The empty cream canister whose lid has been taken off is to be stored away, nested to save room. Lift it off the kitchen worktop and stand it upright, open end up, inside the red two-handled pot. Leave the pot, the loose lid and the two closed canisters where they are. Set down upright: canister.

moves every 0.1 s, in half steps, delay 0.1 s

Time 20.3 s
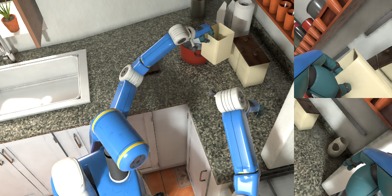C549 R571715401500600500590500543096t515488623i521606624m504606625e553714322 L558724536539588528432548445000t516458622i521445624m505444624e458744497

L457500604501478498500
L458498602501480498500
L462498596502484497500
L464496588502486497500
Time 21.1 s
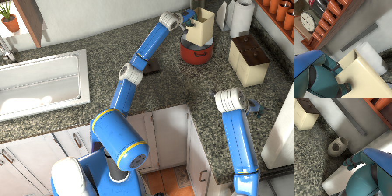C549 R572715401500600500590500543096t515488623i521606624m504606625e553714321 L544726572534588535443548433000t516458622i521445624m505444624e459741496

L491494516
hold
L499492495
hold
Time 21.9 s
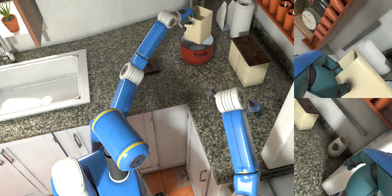C549 R572715401500600500590500543096t515488623i521606624m504606625e553714321 L543726575534587535444548433000t516458622i521445624m505444624e460740496

hold
hold
hold
L497514494503500499500
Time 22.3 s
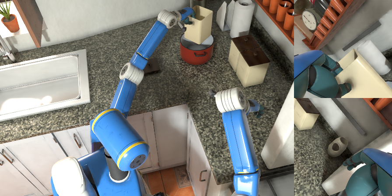C549 R572715401500600500590500543096t515488623i521606624m504606625e553714321 L543725574534587535444549433000t516458622i521445624m505444624e460740496

L495536493t504482492m500509495
L494560494503500499500
L494570494503500499500
L496578495e458542513
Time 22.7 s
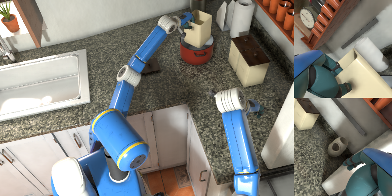C549 R571715401500600500590500543096t515488623i521606624m504606625e553714321 L542737574533587536443549434000t517458622i522445624m505444624e453748499

L498576496
L499568495
L499560495
L498550496
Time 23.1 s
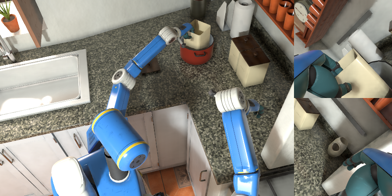C549 R571715401500600500590500543096t515488623i521606624m504606625e553714321 L542751574533587537443549434000t517458622i522445624m505444624e448754500

L498538496
L498524496
L499514495
L499504495
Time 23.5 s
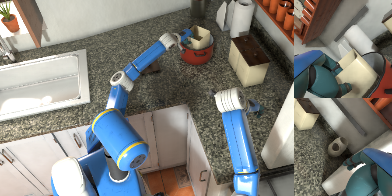C549 R572715401500600500590500543096t515488623i521606624m504606625e553714321 L542760574533587536443549434000t517458622i522445624m505444624e444758501

hold
hold
hold
L499498497t502486494i499511495m500507496
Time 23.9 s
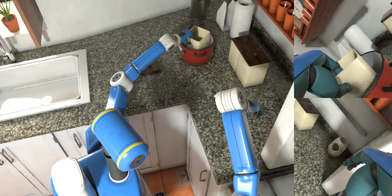C549 R571715401500600500590500543096t515488623i521606624m504606625e553714321 L542760574533587537444550434000t517458622i522445624m505444624e444759501

L499496497t501495499i499504499m500502499
Lt500501500i500499500m500499500
L499490497t500503500i500497500m500497500
L499470497t500503500m500497500
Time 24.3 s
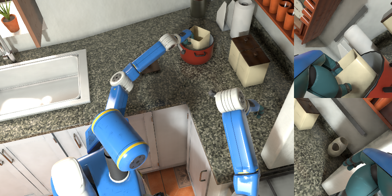C549 R571715401500600500590500543096t515488623i521606624m504606625e553714321 L542760574533587537443549434002t516460622i522442624m505442624e444759501

L498446496t500501500i500501500m500500499
L497420494t500508500i500493500m500493500
L494402490t499522502i500479501m500486501
L482400471t499534502i500467501m499471501
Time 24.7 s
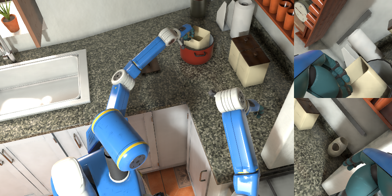C549 R571715401500600500590500543096t515488623i521606624m504606625e553714321 L542746573534587537444550434020t516469623i522434625m505435624e448753500

L467412453t499540501i500462500m499467502
L454436439t500531499i500473499m499474501
L452462436499500502500m500480499
L456480440t500507498i499496499m500489499
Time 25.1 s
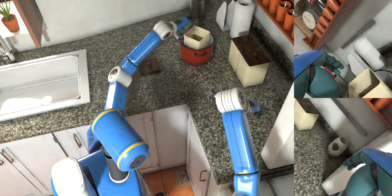C549 R571715401500600500590500543096t515488623i521606624m504606625e553714321 L535733564534587537444550434094t515508624i522396625m504402626e443749500

L466488451e448488498
L480492470
Lt500501500i500499500
hold
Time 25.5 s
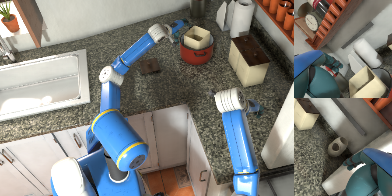C549 R571715401500600500590500543096t515488623i521606624m504606625e553714322 L529731557533587537443549434096t515512623i521394624m504394625e433746500

hold
hold
hold
hold
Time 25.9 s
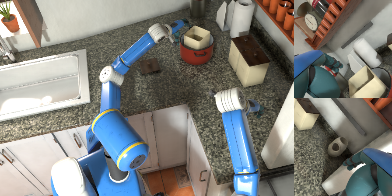C549 R571715401500600500590500543096t515488623i521606624m504606625e553714321 L530732557533587536443549434096t515512623i521395624m504394625e433746500

hold
hold
hold
hold
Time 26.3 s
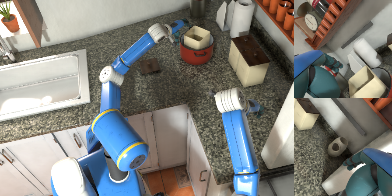C549 R571715401500600500590500543096t515488623i521606624m504606625e553714321 L530732557533587536443549434096t515512623i521395624m504394625e433746500

hold
hold
hold
hold
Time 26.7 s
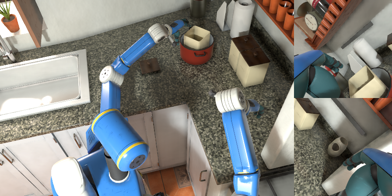C549 R571715401500600500590500543096t515488623i521606624m504606625e553714321 L530732557533587536443549434096t515512623i521395624m504394625e433746500

hold
hold
hold
hold
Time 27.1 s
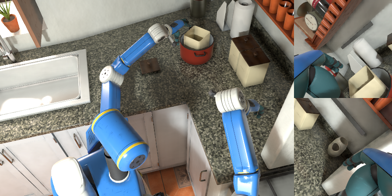C549 R571715401500600500590500543096t515488623i521606624m504606625e553714321 L530732557533587536443549434096t515512623i521395624m504394625e433746500

done
